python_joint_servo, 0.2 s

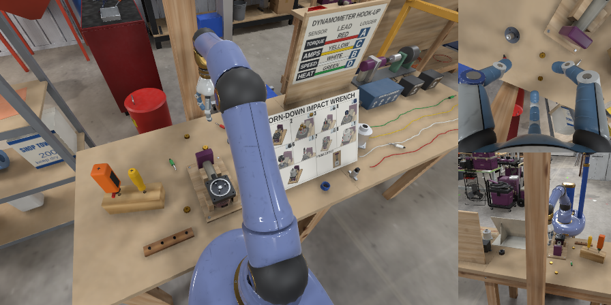R joints 7 43 0 59 0 78 -98, 632 -73 206, -2 0 -100, -1 100 0, 72, tips 0 -50 147, 35 20 147, -36 21 147. Torso joints 593. Base. Camera 11 121 733, 59 -25 -77, -39 -92 0
arm.servo_j([0.127, 0.754, 0.003, 1.038, -0.005, 1.365, -1.704])
arm.gripper.move(0.072)
arm.move_thumb(0.000, -0.050, 0.147)
arm.move_index(0.035, 0.020, 0.147)
arm.move_middle(-0.036, 0.021, 0.147)
torso.move(0.593)
base.move(0.000, 0.000, 0.000)

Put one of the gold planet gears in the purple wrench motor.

arm.servo_j([0.106, 0.824, 0.010, 1.091, -0.008, 1.227, -1.678])
arm.gripper.move(0.052)
arm.move_thumb(0.000, -0.040, 0.147)
arm.move_index(0.024, 0.014, 0.147)
arm.move_middle(-0.025, 0.015, 0.147)
